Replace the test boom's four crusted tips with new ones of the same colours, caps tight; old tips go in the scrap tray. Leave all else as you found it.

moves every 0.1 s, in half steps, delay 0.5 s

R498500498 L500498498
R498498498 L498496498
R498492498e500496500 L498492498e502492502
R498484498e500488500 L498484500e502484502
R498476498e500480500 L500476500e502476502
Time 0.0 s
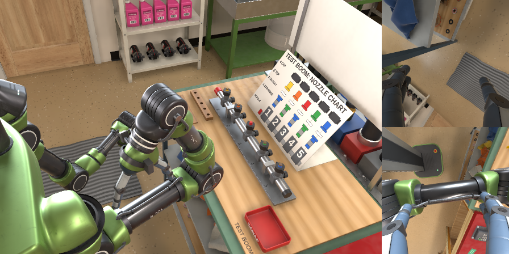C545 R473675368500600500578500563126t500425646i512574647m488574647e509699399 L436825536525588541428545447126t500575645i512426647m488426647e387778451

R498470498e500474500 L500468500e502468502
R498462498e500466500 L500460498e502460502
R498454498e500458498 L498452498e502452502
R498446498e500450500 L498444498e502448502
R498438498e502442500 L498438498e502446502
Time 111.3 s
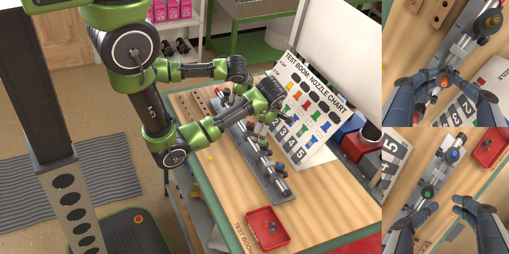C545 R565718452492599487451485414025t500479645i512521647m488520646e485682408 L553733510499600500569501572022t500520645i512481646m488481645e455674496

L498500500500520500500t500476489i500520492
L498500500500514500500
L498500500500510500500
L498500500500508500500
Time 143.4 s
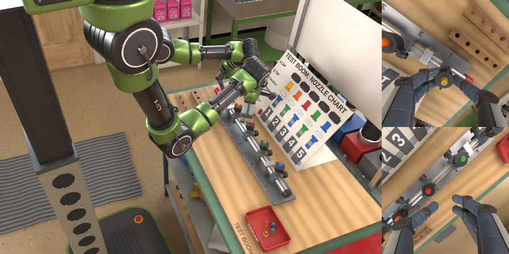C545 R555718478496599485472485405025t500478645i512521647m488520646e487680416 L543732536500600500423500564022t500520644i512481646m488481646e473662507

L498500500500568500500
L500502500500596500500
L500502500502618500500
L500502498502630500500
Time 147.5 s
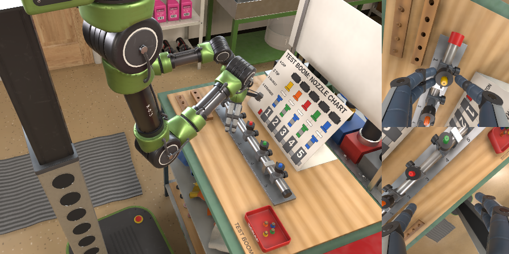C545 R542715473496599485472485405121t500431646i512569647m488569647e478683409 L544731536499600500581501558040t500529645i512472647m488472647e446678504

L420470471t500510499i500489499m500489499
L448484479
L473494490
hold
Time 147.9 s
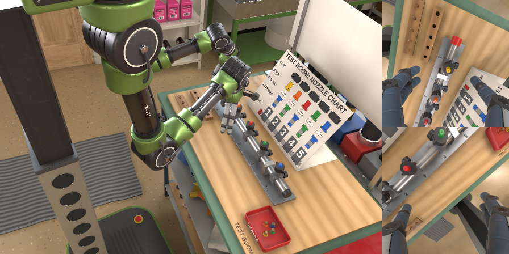C545 R539714472496599485472485405126t500425645i512574647m488574647e476683408 L540716534501600500581499558104t500562646i512441647m488441647e444679503

hold
hold
hold
hold
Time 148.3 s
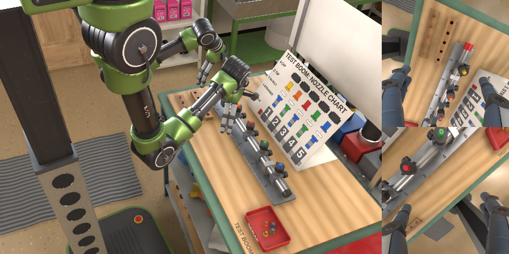C545 R539714472496599485472485405126t500425645i512574647m488574647e476683408 L528711530501600500581499558126t500575645i512426646m488426647e434682500

hold
R496500498 L496500500
hold
hold
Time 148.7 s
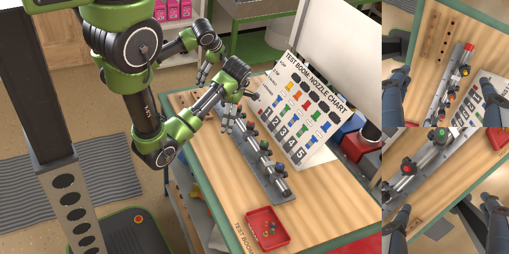C545 R539714472496599485472484405126t500425645i512574647m488574647e476683408 L528711530500600500581500558126t500576645i512426646m488426646e433682500

L498498500
hold
hold
hold
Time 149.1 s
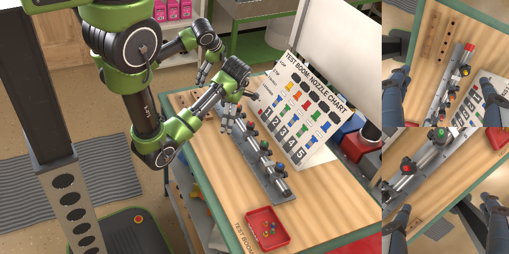C545 R539714472496599485472484405126t500425645i512574647m488574647e476683408 L527711530500600500581500558126t500576645i512426646m488426646e433682500

hold
hold
hold
hold
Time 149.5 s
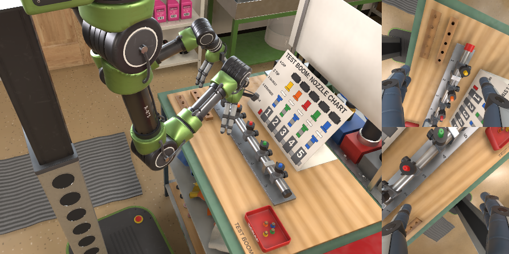C545 R539714472496599485472485405126t500425645i512574647m488574647e476683407 L527711530500600500581500558126t500576645i512426646m488426646e433682500

hold
hold
hold
hold
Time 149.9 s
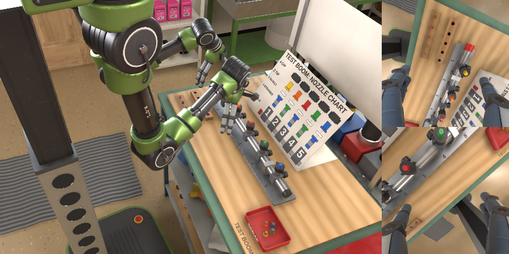C545 R539714472496599485472485405126t500425645i512574647m488574647e476683407 L527711530500600500581500558126t500576645i512426646m488426646e433682500

done
